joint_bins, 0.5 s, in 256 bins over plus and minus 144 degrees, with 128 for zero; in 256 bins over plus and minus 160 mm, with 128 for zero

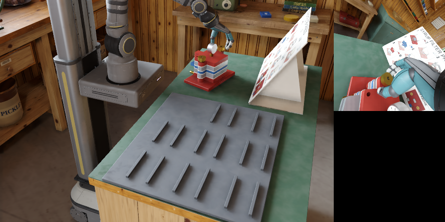R joints -71 -6 -50 119 8 30 -19, 435 171 124, -1 0 -100, 83 55 -1, 44, tips 13 11 104, 18 68 105, 3 67 105. Torso joints 489. Base. Camera 728 -1112 657, -32 77 -55, 92 38 -1

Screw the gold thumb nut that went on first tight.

142 149 127 114 161 163 71 141 128 128 128 128 128 128 128 128 128 128 128 128 128
